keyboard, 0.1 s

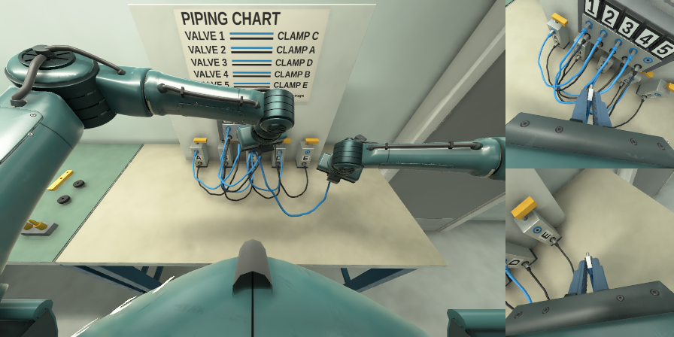R 277 427 397, 28 83 49, 86 1 -51, 11. L 2 313 397, -20 82 54, 94 1 33, 11. Base. Head 0 45. Camera 568, 0 71 71, 100 0 0

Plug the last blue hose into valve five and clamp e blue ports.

R> a6 f1 w13 q4 x11 L> d12 r6 w12 e3 x11
